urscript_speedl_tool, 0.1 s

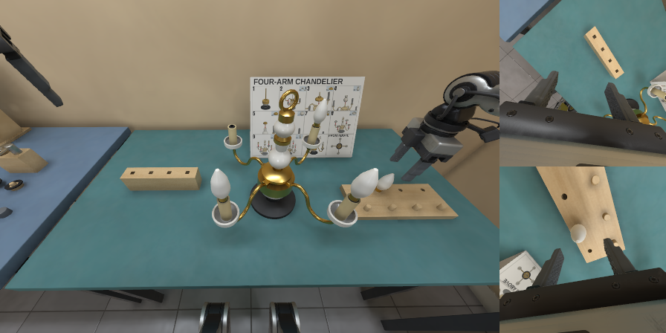R 424 336 325, -1 100 0, -17 -1 -98, 65. L -354 120 244, -8 98 20, 77 -7 64, 76. Base. Head 0 46. Camera 476, 0 72 70, 100 0 0

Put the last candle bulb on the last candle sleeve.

speedl(in_tool([0.003, -0.007, 0.014, 0.03, 0.05, -0.06]), a=5) # right
rq_move(104) # right
speedl(in_tool([0.000, 0.000, 0.000, 0.00, 0.00, 0.00]), a=5) # left
rq_move(79) # left
set_base([0.000, 0.000, 0.00])
set_head([0.00, 0.00])
